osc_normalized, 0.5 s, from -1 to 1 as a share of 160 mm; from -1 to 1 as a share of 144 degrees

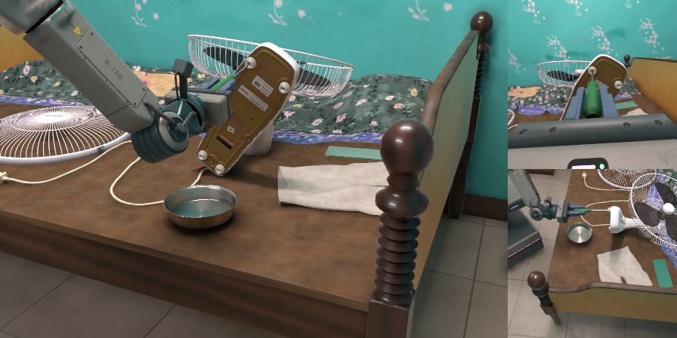R 663 312 758, 68 73 13, 73 -68 0, 23. Camera 389 -649 1007, 30 87 -39, 94 -33 -2

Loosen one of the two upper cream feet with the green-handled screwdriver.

[-0.043, -0.047, -0.011, 0.201, 0.217, 0.038, 1.00]
